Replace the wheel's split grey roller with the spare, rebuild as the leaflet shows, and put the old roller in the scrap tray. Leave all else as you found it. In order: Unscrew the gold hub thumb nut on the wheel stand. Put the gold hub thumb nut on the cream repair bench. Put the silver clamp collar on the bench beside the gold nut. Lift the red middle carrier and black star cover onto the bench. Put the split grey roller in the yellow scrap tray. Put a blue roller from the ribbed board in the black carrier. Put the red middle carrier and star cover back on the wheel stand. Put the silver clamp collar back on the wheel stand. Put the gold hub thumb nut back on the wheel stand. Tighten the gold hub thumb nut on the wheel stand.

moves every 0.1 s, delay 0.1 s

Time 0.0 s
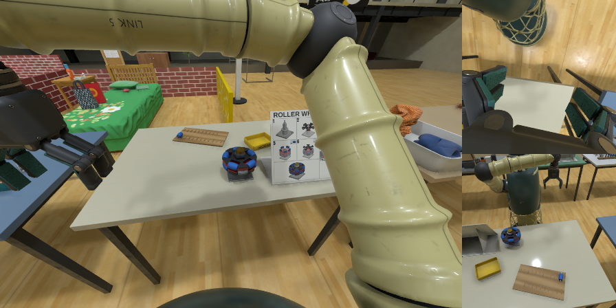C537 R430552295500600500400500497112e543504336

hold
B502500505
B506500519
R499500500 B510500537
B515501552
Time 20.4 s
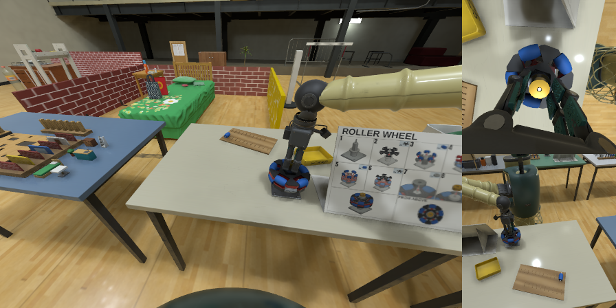C537 R557591356500600500450500413042e654511288

R500499500500555500500
R499500500500554500500e486477491
R499499500500554500500
R500500499500555500500e482475490
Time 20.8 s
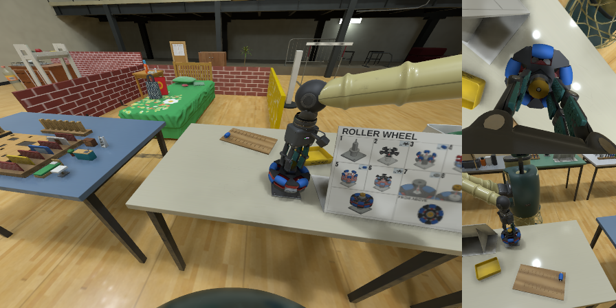C537 R557591356500600500403500478042e648501285

R499499499500555500500
R499500500500555500500e476473490
R500499500500555499500
R500499500500554499500e470470488
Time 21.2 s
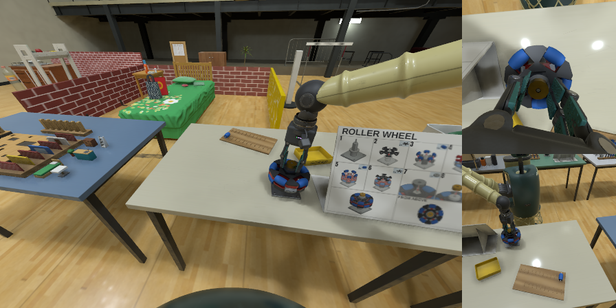C537 R557591356500600500418500557042e639490280

R500499499500554500500
R500500500500555500500e464470488
R500499500500555500500
R499499500500555500500e456471488
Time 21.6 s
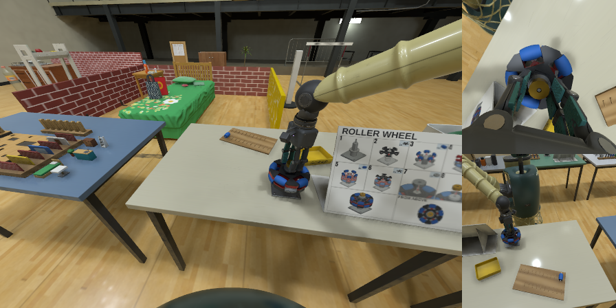C537 R557591356500600500485500599042e625476275

R499499500500555499500e453473490
R500500500500542499500
R500500500500520500500
R500500500500492500482
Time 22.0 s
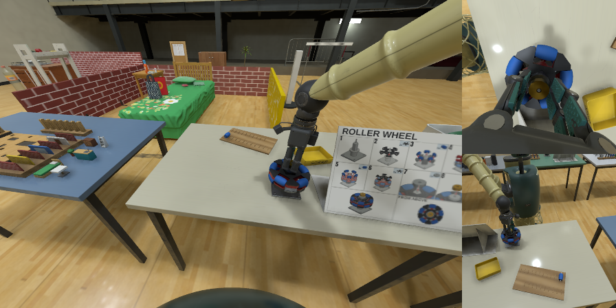C537 R557591356500600500552500586042e606465270

R501500500500466500500e533516506
R500500500500450500500e549526509
R500500500500445500500
R499500500500444500500e546532512
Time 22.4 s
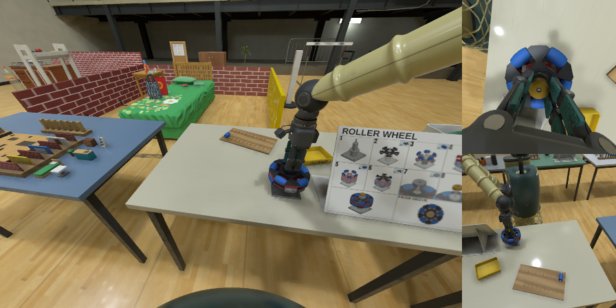C537 R557591356500600500502500600032e616471272

R499500500500444501500
R499500500500445501490e540534513
R499500500500445501500
R499500500500445501500e531532513
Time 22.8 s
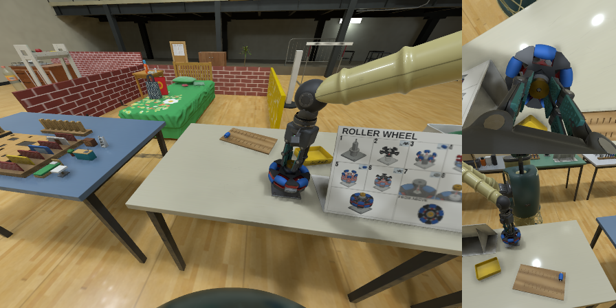C537 R557591356500600500428500569031e633484277

R499500500500445501500e528532512
R499500500500445501500e525531512
R499500500500445501500
R499500500500445500500e519528511
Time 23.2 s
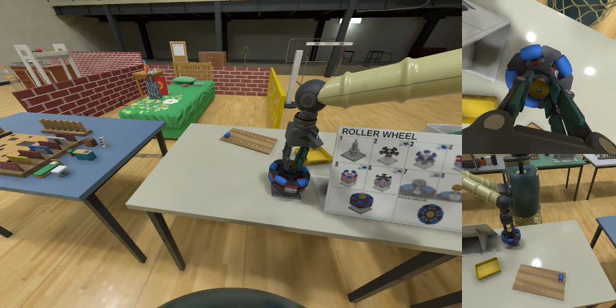C537 R557591356500600500400500494031e645497283

R499500500500446500500
R499500500500445501500e514524509
R499500500499445500500e513523509
R499500500499445500500
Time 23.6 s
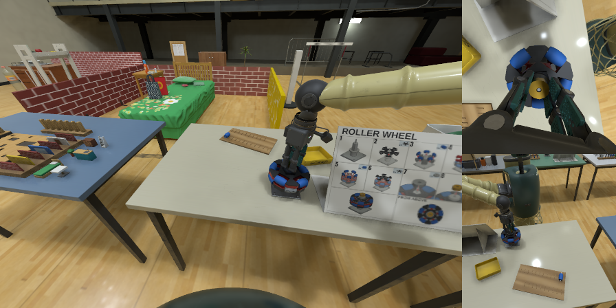C537 R557591356500600500437501423031e652507287

R499500500499445501500e510521508
R499500500499446501500
R499500500499447500500e508518508
R499500500500447500500
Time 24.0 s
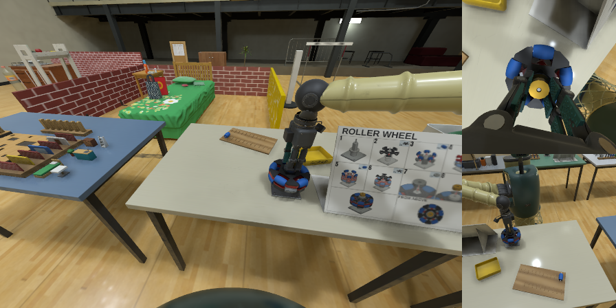C537 R557591356500600500513500401031e656516290

R499500500500448500500
R499500500499448500500e505515507
R499500500499447500500
R499500500500448500500
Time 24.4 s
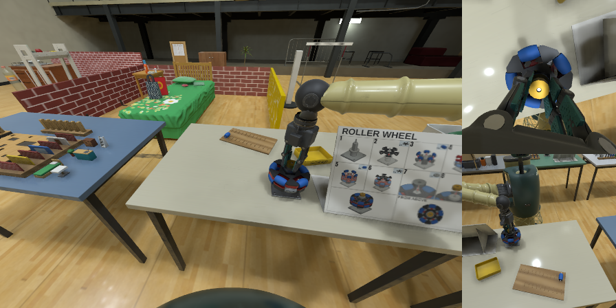C537 R557591356500600500579500439031e659522293

R499500500500448500500e504514506
R499500500500447500500
R499500500500447500500
R499500500500452500500e503512505
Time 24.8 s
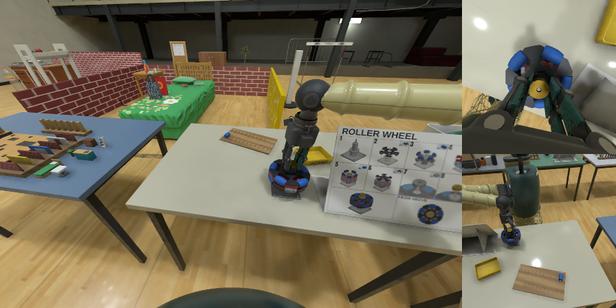C537 R557591356500600500599500513031e661528295

R499500500500470500500
R499500500500489500500
hold
hold
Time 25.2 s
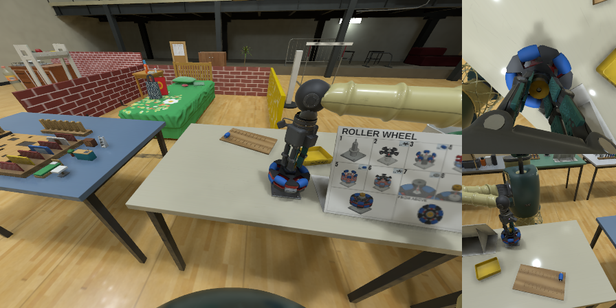C537 R557591356500600500588500548031e662531296

R499500500500522500514
R499500500500544500511
R499500500500552500500e497489496
R499500500500552500500
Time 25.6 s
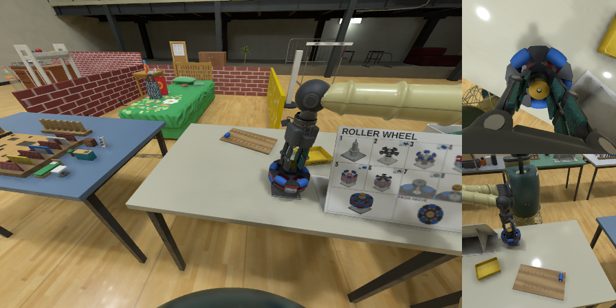C537 R557591356500600500600500508042e661529295

R500500500500552500500e496489496
R499499499500552500500
R500498499500552500500e495487494
R500499500500552500500
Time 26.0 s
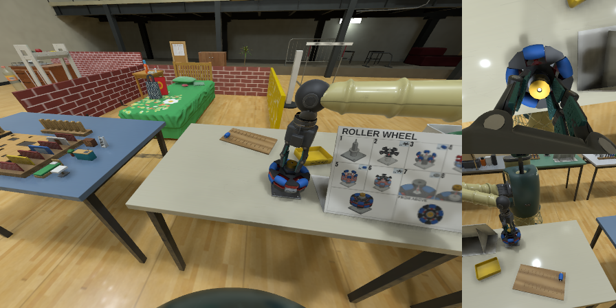C537 R557591356500600500577500436042e659524293

R500500500500553500500e494486495
R499500500500552499500
R499500500500552500500e492484495
R499499500500554500500
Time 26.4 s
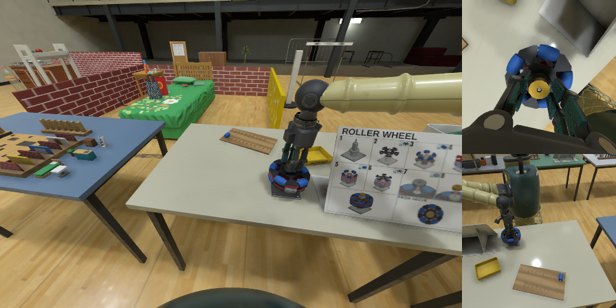C537 R557591356500600500509500400042e657517291

R500499500500555500500e492483493
R500499500500555500500
R500500500500555500500e490481493
R499500499500554500500
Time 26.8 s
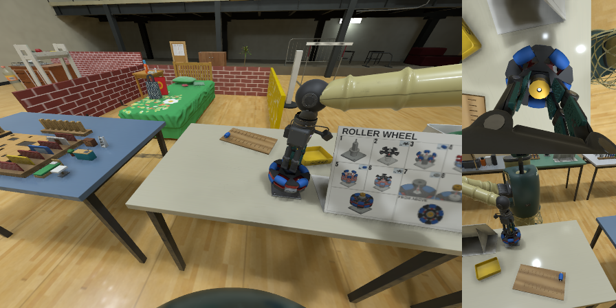C537 R557591356500600500433500426042e653510287

R499500499500554500500e486478491
R500499499500555500500
R500499500500555500500e482475490
R499499500500554500500e480475491
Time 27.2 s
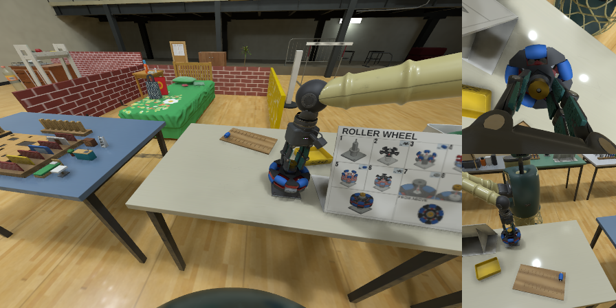C537 R557591356499600500400499499042e647500283

R499499500500554499500e477473491
R500499500500555500500
R500499500500555500500e471470488
R500499500500555500500
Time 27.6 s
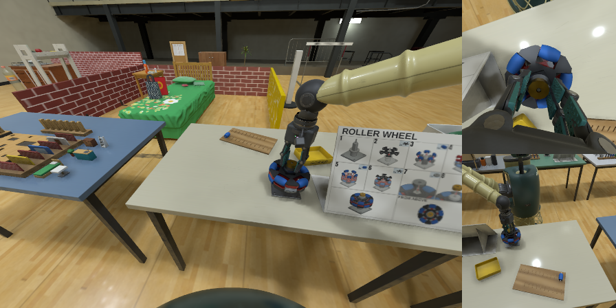C537 R557591356500600500431500572042e638488279

R499500500500555500500e464469488
R498499500500554500500
R499500500500555500500e457470489
R500499500500555500500e454472488
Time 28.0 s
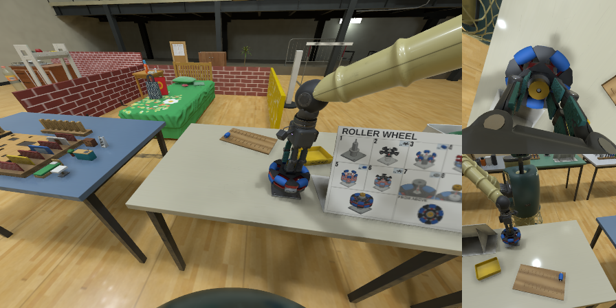C537 R557591356500600500516500599042e617471272

R500499499500542500500e463479491
R500499499500520500500
R500500500500493500482e507504501
R500500501500466500500e531517507
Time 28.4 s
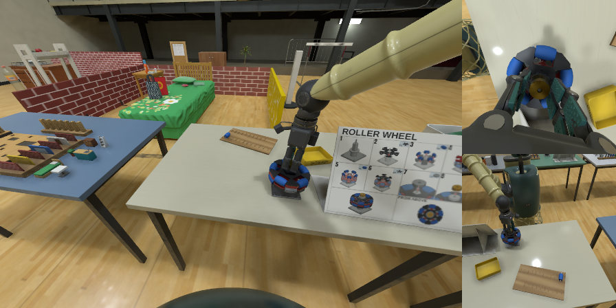C537 R557591356500600500551500586042e608466270

R500500501500450500500e545526510
R500500500500445500500e547531512
R499500500500444500500e545533513
R499500500500444500500
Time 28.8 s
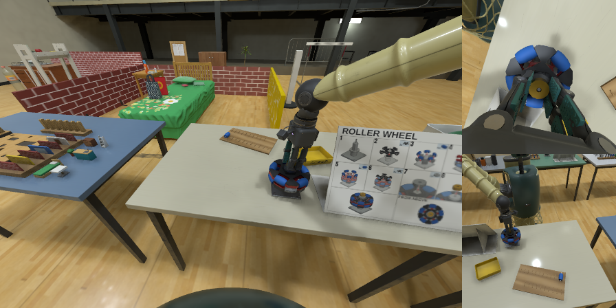C537 R557591356500600500482500598032e623475274

R499500500500444501490e537533513
R499500500500444501500e536535513
R499500500500445501500e531533513
R499500500500445501500
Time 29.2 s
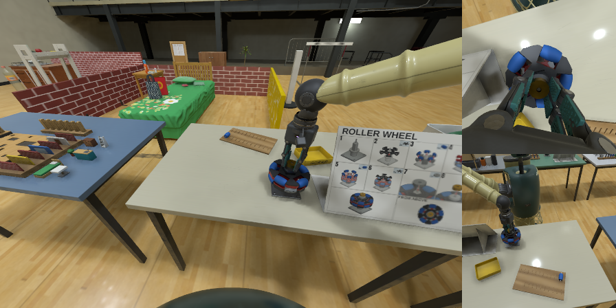C537 R557591356500600500415500553031e638489279

R499500500500445501500e523530511
R499500500500445500500e521530511
R499501500499445500500
R499501500499445500500e516525510
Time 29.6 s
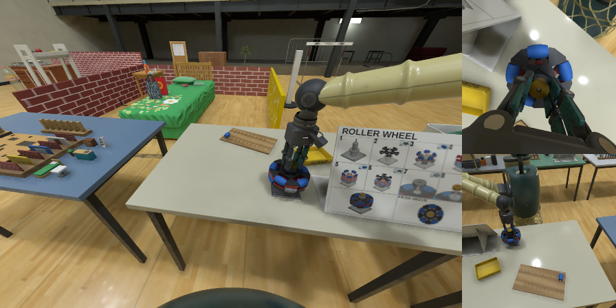C537 R557591356500600500404500473031e648501284

R499501500500445500500
R499500500500446501500e513523508
R499500500500445501500
R499500500500445500500e511521508
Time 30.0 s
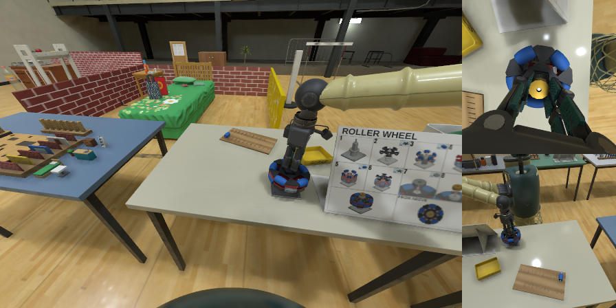C537 R557591356500600500453500412031e654510288

R499500500499446500500
R499500500499447500500
R499500500500447500500e507517506
R499500500499447500500
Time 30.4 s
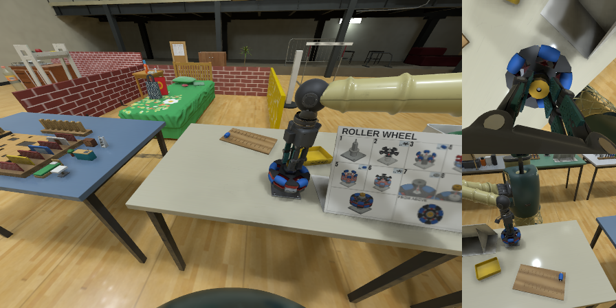C537 R557591356501600500532500405031e657518291

R499500500499448500500
R499500500500448500500e505514506
R499500500500447500500
R499500500500448500500e504514506
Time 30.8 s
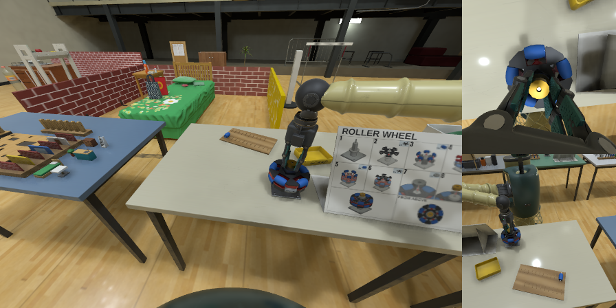C537 R557591356500600500590500455031e660525293

R499500500500448500500
R499500500500448500500
R499500500500451500500e502511505
R499500500500469500500
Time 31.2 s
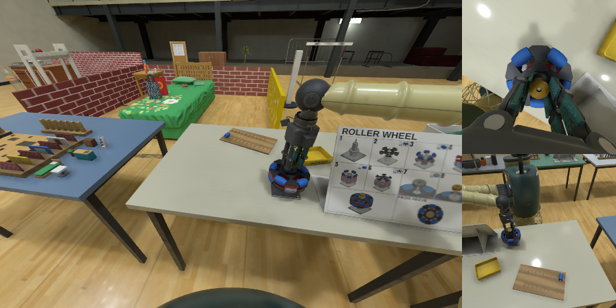C537 R557591356500600500595500531031e661530295

hold
R499500500500498500500
hold
hold
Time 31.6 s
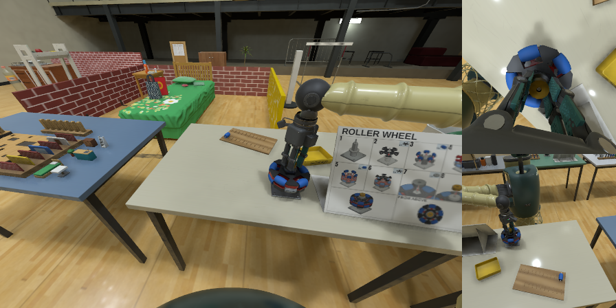C537 R557591356500600500588500548031e662532296

R499500500500522500514
R499500500500543500510e497491497
R499500500500551500500
R499500500500552500500e496489496
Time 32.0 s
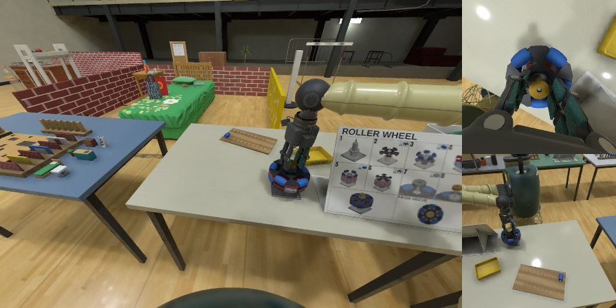C537 R557591356500600500600500509042e661530295

R499499500500552500500
R499499500500552500500e496488496
R500499499500551500500
R500500499500551500500
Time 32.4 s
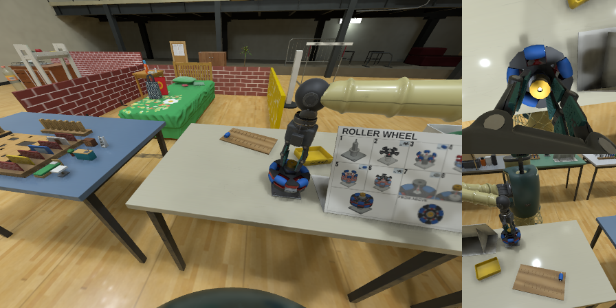C537 R557591356500600500577500437041e660524294

R500499500500551500500e495487495
R499499500500552500500
R500500500500552500500e494486494
R500500499500551499500
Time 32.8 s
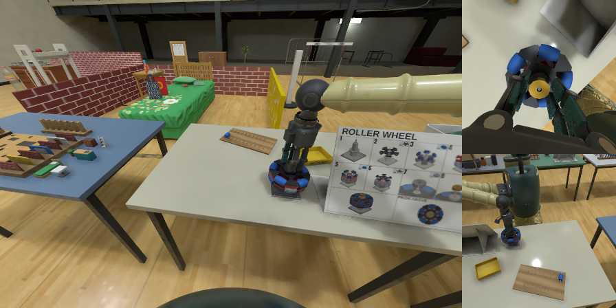C537 R557591356500600500511500401041e657518291

R500500500500551500500e492484494
R499499500500551500500
R500499500500551500500e491482493
R499499500500552500500
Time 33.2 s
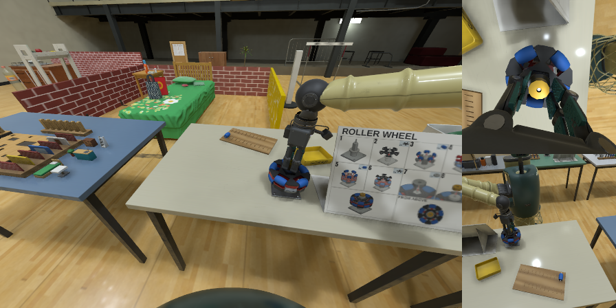C537 R557591356500600500439500421041e654511288

R499499500500552500500e488480493
R499499499500551500500
R500500499500551500500e485479491
R500500500500552500500
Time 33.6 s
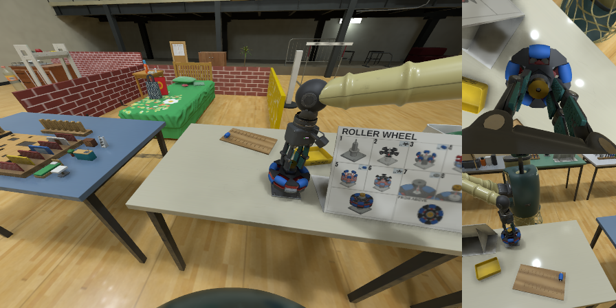C537 R557591356500600500401500486041e649502285

R499500500500552500500e481476491
R499499500500551500500
R499499500500551500500e477474491
R499499500500552500500
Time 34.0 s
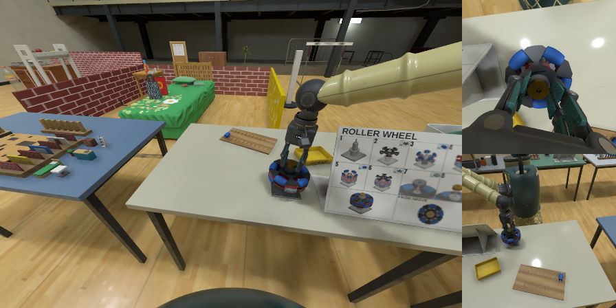C537 R557591356499600500420500559041e641491280

R500500500500551500500e470472489
R500499500500547500500e470474489
R500499500500530500500
R500499500500507500482
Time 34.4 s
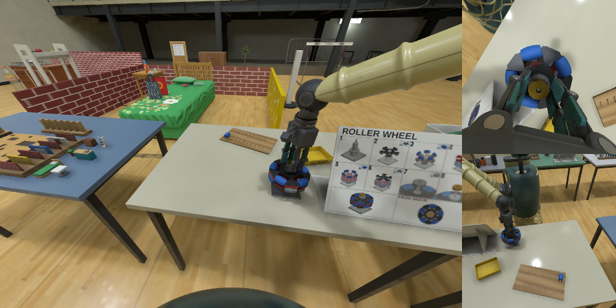C537 R557591356500600500478500598041e629479275

R500500500500480500500e515513506
R500501500500459500500e529526511
R500501501500450500500e531530512
R499500501500448500500e529530512
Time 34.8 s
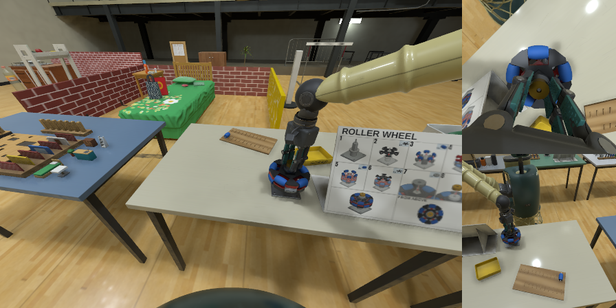C537 R557590356500600500445500583033e633483277

R499500501500447500500
R499501501500447500500e524528512
R499501501500448500500
R499501501500448500500e519527511
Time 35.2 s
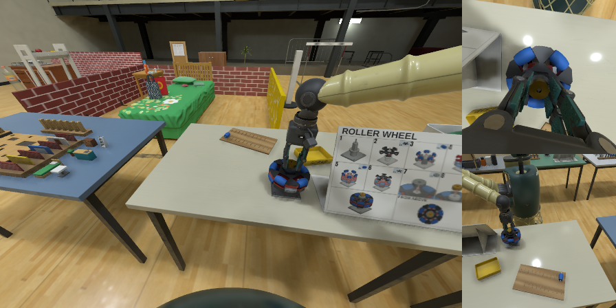C537 R557590356500600500402500521033e644495282

R499500501500448500500
R499500501500448501500e515524510
R498501501500448501500
R498501501500447501500e513523509
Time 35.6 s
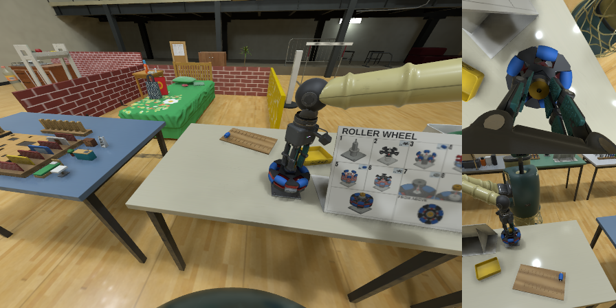C537 R558591356500600500415500447033e651505286

R498501501500447501500
R498501500500448501500e510521508
R498501500500448501500
R498501500500448501500e508519507
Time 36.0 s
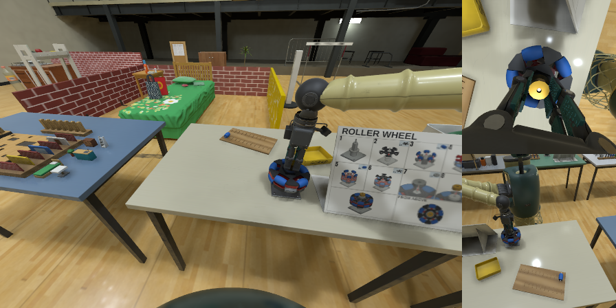C537 R558590356501600500477500403033e655514289

R498501500500448500500
R498500500499448500500e506517508
R498501499499448500500
R498501499500448500500
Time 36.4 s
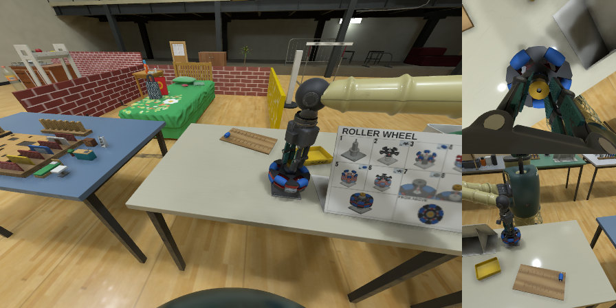C537 R557590356500600500551500414033e658521292

R498501499500447500500e505515506
R498500499499448500500
R499500499499447500500
R499500499500448500500e504513505
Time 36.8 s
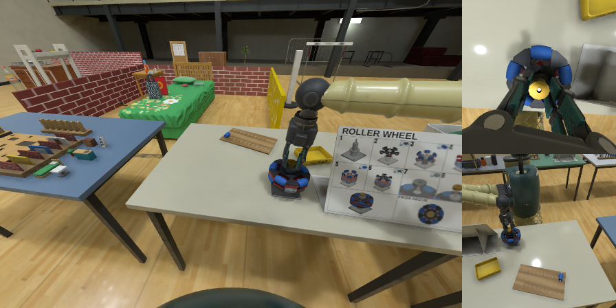C537 R557590356500600500597500474033e660526294

R499500499500448500500
R500500499499452500500
R500498499499470500500
R500496500
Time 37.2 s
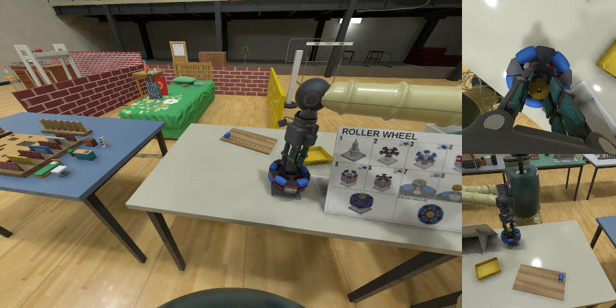C537 R557590356500600500590500544033e661531296

Re500502501
hold
hold
hold
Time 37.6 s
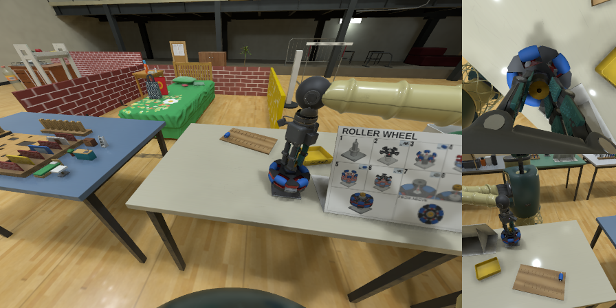C537 R557589356500600500588500548033e662532296

R498490499500503500500
R495481497500507500500
R484481492500511500500
R472486487500514499500
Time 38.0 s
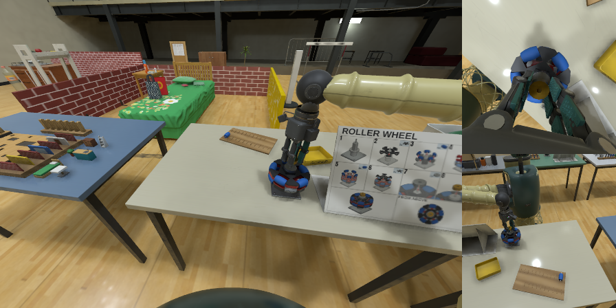C537 R556585355500600500591501541033e661530296

R463495483500516499500e480479514
R458504480500517500500e478480516
R458513478500518501500e475481517
R460519479500518501500e474482517
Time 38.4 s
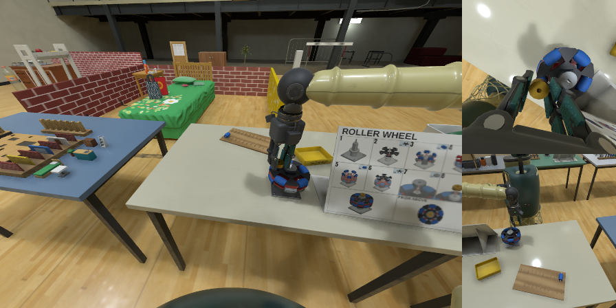C537 R540584347501600500598499518033e652520301

R465526482500518501500e475487519
R471534485500518501500e477492520
R478541489500518501500e479497520
R483544492500518501500e481501519
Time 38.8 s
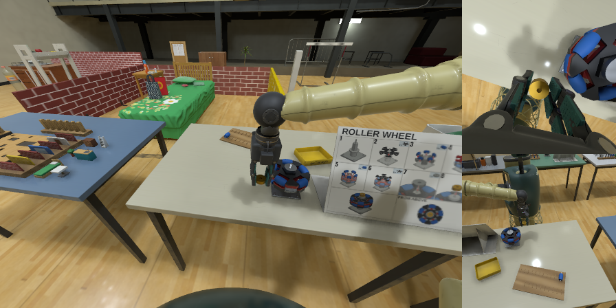C537 R526597340501600500600499491033e641514309

R488544494500517500500e483503519
R490541496500516500500e484504519
R493531497500513501500e489504514
R497522498500508501500e493504509
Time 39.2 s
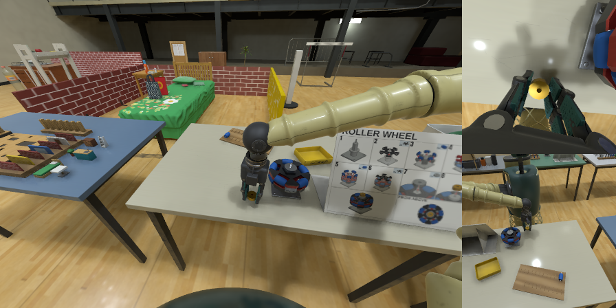C537 R521615337501600499594499467033e632515318

R499513499501504500500e497503505
R499508500
hold
R500502500
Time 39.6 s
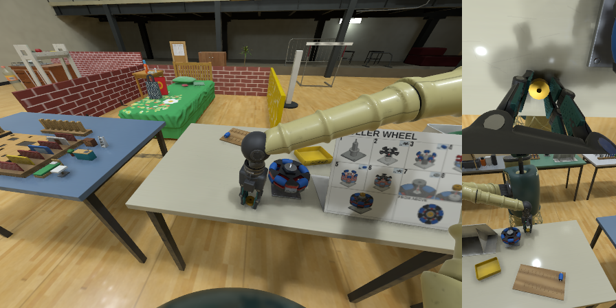C537 R520620337500600500592500461033e630516320

hold
hold
R500500500
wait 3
R500500500500500500521
hold
hold
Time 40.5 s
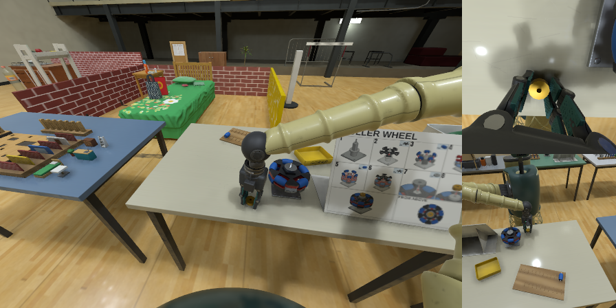C537 R520620337500600500592500461035e630516320

hold
R499496500500501500500
R499486500500504500500
R501474501500507500500
